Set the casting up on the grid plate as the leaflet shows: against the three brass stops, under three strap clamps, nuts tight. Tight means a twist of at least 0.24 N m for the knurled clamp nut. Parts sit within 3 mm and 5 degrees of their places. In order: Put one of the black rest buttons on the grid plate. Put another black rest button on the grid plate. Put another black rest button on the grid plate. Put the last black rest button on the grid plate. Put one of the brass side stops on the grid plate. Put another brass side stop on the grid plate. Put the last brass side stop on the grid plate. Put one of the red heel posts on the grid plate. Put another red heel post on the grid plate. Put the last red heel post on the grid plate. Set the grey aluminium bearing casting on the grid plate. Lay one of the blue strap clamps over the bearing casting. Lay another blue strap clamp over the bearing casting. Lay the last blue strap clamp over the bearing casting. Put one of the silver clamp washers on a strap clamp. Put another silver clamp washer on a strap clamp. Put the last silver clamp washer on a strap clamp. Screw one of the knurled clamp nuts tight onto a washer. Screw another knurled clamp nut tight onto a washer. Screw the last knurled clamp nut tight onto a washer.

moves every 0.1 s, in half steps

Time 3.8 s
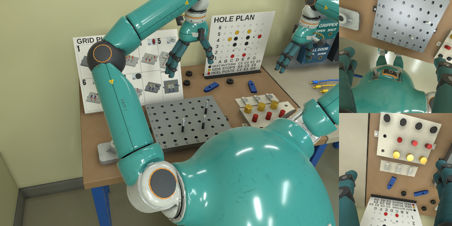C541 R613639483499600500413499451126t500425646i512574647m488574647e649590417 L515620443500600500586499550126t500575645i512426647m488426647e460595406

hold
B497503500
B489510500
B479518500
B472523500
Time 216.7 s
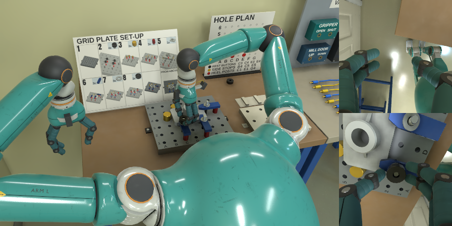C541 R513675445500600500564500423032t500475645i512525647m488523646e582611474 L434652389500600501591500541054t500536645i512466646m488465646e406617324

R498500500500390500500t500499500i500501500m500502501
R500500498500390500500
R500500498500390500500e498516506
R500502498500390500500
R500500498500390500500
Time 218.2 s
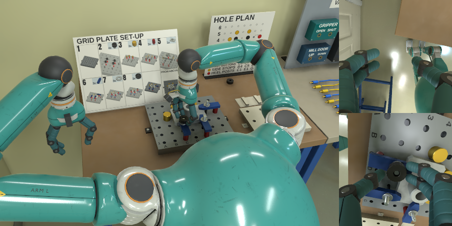C541 R513675444500600500437500578034t500474645i512525647m488525647e580627479 L434653389500600501591500541054t500536645i512466646m488465646e406616324

R500500502500390498500e494518504
R500500502498390500500
R502500502498398500500e498516502
R500500500500436500500
R500502500500478500500
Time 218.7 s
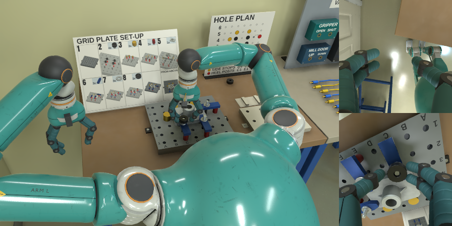C541 R513675444500600500400500508034t500474645i512525647m488525647e579632480 L434652389500600501591500541054t500536645i512466646m488465646e406616324

hold
R500500500
Rt500504500i500495500m500496500
R500498498m500495500
R498498498t500505500i500495500m500495500
R500498500500502498500t500505500i500499500m500500499
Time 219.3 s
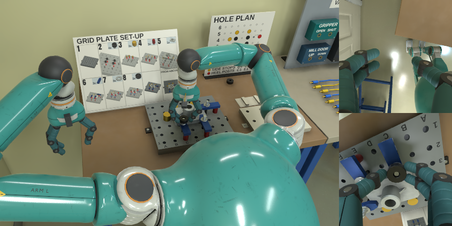C541 R513675444500600500400500508027t500477645i512522647m488522647e578632480 L434653389500600501591500541054t500536645i512466646m488465646e406616324

R500498500500504498500t500501500i500499500m500499500
R500500500502512500500t500510496i500490497m500490497
R500500500502526502500t500520491i500482493m500482494
R500500500500558500500
R500498500500590500500t500520492i500483494m500483494e504478496
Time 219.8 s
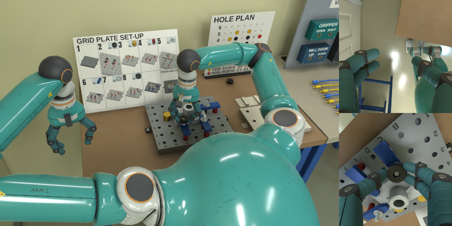C541 R513675444500600500409501540024t500480645i512520646m488520646e578631480 L434653389500600501591500541054t500536645i512466646m488465646e406616324

R500498500502606500500
R500498500502610502500t500521491i500483494m500482494
R500498500502610502500t500524489i500480493m500480493
R500498500500610500500t500526488i500478492m500478492e504476494
R500498500500610500500t500528486i500477491m500477491
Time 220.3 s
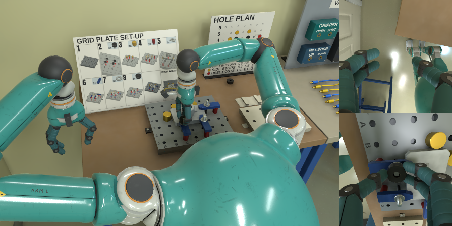C541 R513675444500600500488500599023t500480645i512520646m488520646e579625479 L434652389500600501591500541054t500536645i512466646m488465646e406617324

R500498500502610500500
R500498502502608500500i500478491m500478491e504478494
R500498502502608502500
R502498502502610502500
R502498502500610500500
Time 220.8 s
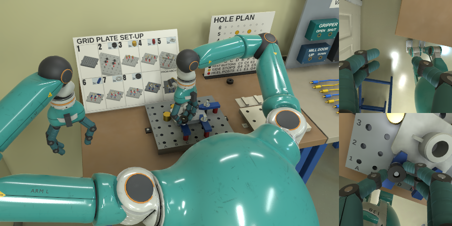C541 R512676444500600500579500561023t500480645i512519646m488520646e580620477 L434653389500600501591500541054t500536645i512466646m488465646e406617324

R502498502500610500500e504476492
R502498502502610500500
R502498502502608500500
R502498502500608500500e504480492
R502498500500608500500
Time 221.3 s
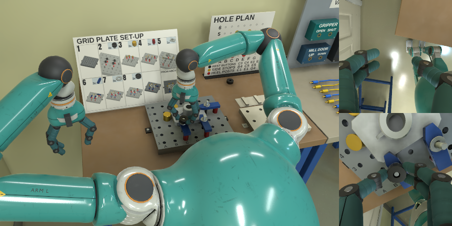C541 R512676444500600500593500463023t500480645i512519646m488520646e581615475 L434653389500600500591500541054t500536645i512466646m488465646e406617324

R502498500502608500500
R502498500502610500500
R502498500502610500500e506474490
R502498500500610500500
R502498500500610500500
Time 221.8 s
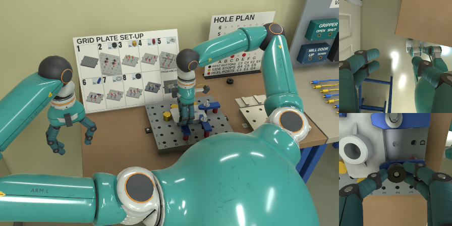C541 R513676445501600500516500401023t500480645i512519646m488520646e582610473 L434653389500600501591500541054t500536645i512466646m488465646e406617324

R502498500502610500500
R502498500502608500500t500525488i500480492m500480492e504476488
R502498498502608502500t500527487i500478491m500477491
R502498498500602500500t500522490i500482493m500482493
R502498500500564500500
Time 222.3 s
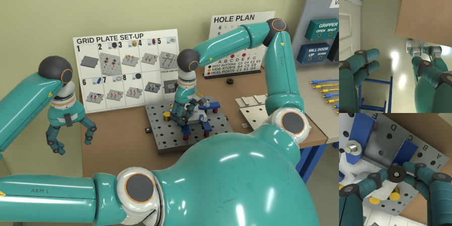C541 R513676445500600500432500427023t500480645i512520646m488520646e583605471 L434653389500600501591500541054t500536645i512466646m488465646e406617324

R500498500500522500500t500525488i500480492m500480492
Rt500520492i500484494m500484494
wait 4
R500496500
hold
hold
Rt500510497i500492498m500492498
Rt500501500i500499500m500499500
R502496500500494500500t500499500i500501500m500501500
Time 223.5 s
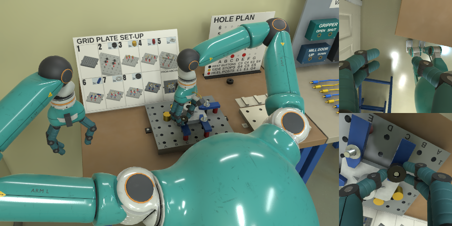C541 R513676445500600500425500434025t500479645i512520647m488521647e583604470 L434653389500600501591500541054t500536645i512466646m488465646e406617324

R502498500500482500500t500498500i500503500m500503500
R500498500500448500500t500497499i500503499m500503499e498504502
R500500500500410500500
R500502500500394500500
R500502500500390498500t500499500i500502500m500501500
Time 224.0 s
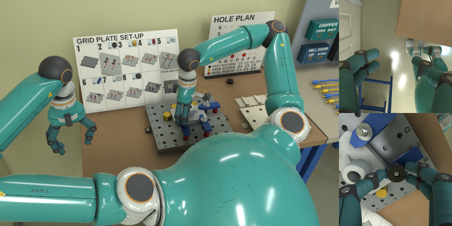C541 R513675445500600500475500403032t500475645i512524646m488524646e583607472 L434653389500600501591500541054t500536645i512466646m488465646e406617324

R498500500500390498500e494516508
R498500500498390500500t500499501
R498500500498390500500
R498500500500390500500m500501500e496518508
R498500500500390500500
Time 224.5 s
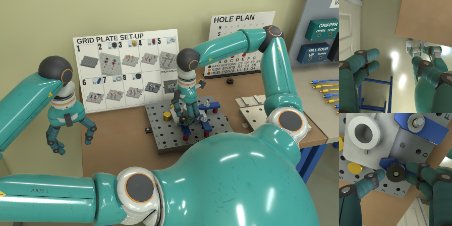C541 R513675445500600500572500430034t500474646i512525646m488525646e582612474 L434653389500600501591500541054t500536645i512466646m488465646e406617324

R500500498500390500500
R500502498500390498500e496518508
R500500498500390498500
R500500498498390500500
R500500498498390500500e498518506
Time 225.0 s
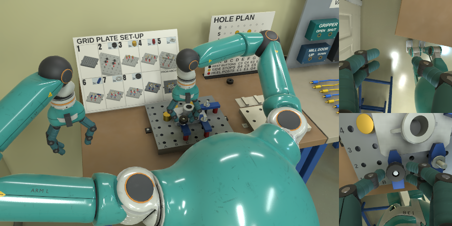C541 R513675444500600500596500527034t500474646i512525646m488525646e581618477 L434653389500600501591500541054t500536645i512466646m488465646e406617324

R500500500500392500500
R500500500500392500500
R502502498498390498500e496514504
R502500498498390498500
R502500500500390500500
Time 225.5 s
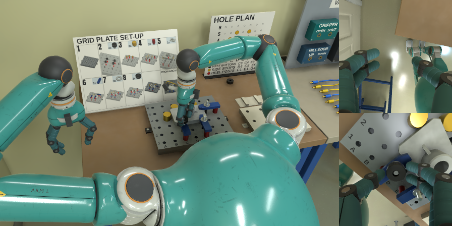C541 R513675444501600500526500597034t500474646i512525646m488525646e580623478 L434653389500600501591500541054t500536645i512466646m488465646e406617324

R502500500500390500500
R500500500498390500500e496518504
R500500500498390498500
R502500500500390498500
R502500502498390500500e500518504
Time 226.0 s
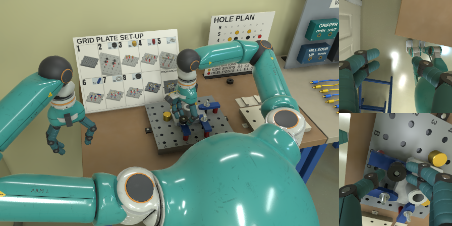C541 R513675444500600500430500571034t500474646i512525646m488525646e578628479 L434653389500600501591500541054t500536645i512466646m488465646e406617324

R500500502498390500500
R500500502500398500500
R500500500500438500500
R500502500500478498500
hold
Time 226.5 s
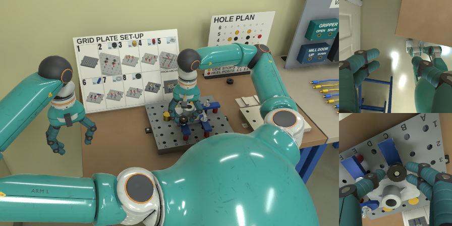C541 R513675444500600500400500509034t500474646i512525646m488525646e578632480 L434652389500600501591500541054t500536645i512466646m488465646e406617324

R500500500
Rt500504500i500496500m500497500
R500500500t500505500m500496500
R500502500500502502500t500505500i500495500
Rt500505500i500501500m500496500
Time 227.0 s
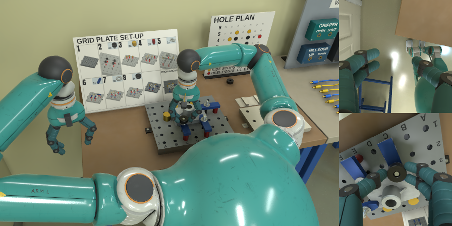C541 R513676444500600500400500510027t500478646i512522647m488523646e578632480 L434653389500600501591500541054t500536645i512466646m488465646e406617324

R500500500500504500500t500501500i500499500m500501500
R500500500500512500500t500511496i500492498m500493498
R500502500500526500500t500521491i500482494m500484495e504488498
R500500500500558500500t500521491m500484495
R500500500500590500500i500483494m500484495
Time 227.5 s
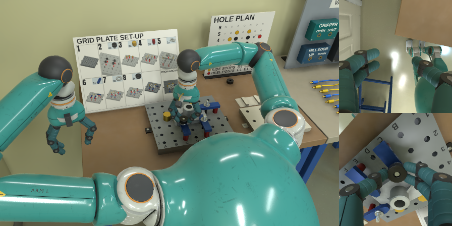C541 R513676444500600500409500542024t500480645i512521646m488521646e578630480 L434653389500600501591500541054t500536645i512466646m488465646e406617324

R498500500500606500500t500520491
R498500500502610500500e504480498
R500500500502610502500t500523490i500482494m500483494
R500500500502608502500t500526488i500480493m500481493
R500500502500608500500t500528486i500478492m500478492e504478494
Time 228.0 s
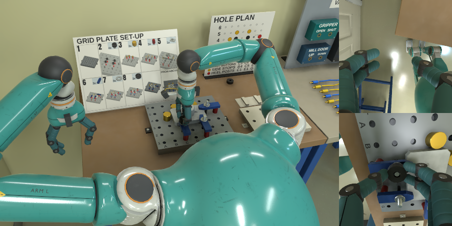C541 R513676444500600500489500599023t500480645i512521646m488521646e579626479 L434653389500600501591500541054t500536645i512466646m488465646e406617324

R500500502500610500500i500478491
R500498502500610500500
R500500502500610500500e504478494
R502500502502610500500
R502500502502608500500
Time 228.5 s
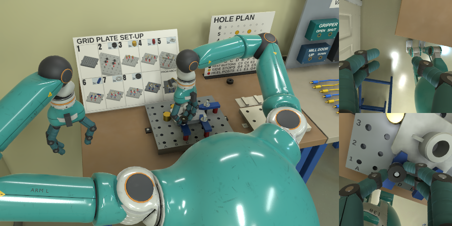C541 R512676444500600500580500560023t500480645i512520646m488520646e580620477 L434653389500600501591500541054t500536645i512466646m488465646e406616324

R502498502500608500500
R502498502500610500500e504478492
R502500502502610500500
R504498502502606500500
R504498502500606500500e506480492
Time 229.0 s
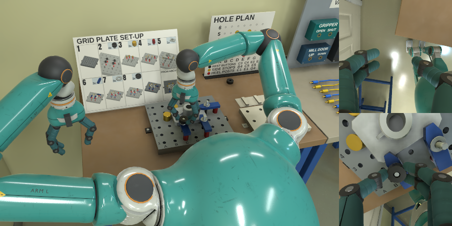C541 R512676444500600500593500464023t500480645i512520646m488520646e581616476 L434653389500600501591500541054t500536645i512466646m488465646e406617324

R504500500500608500500
R504498500500610500500
R504498500500610500500e504478490
R502498500500608500500
R502498498502608500500
